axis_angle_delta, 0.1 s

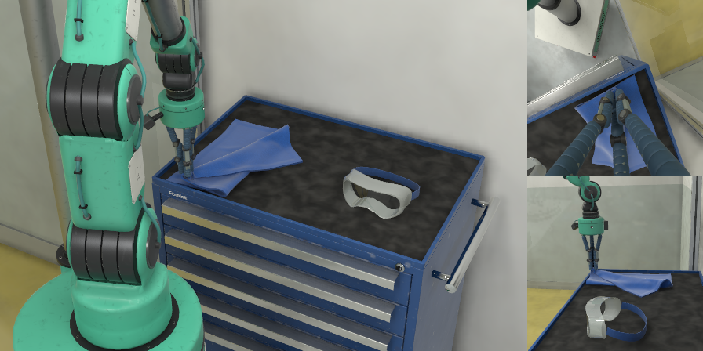R 246 462 1006, 0 0 -100, -87 49 0, 7. Camera -38 -1116 2082, 24 79 -57, 96 -29 -1

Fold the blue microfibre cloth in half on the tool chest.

position: -0.3 0.2 -0.5; rotation: 0.60 0.75 -0.29 0.1; gripper: 0.5
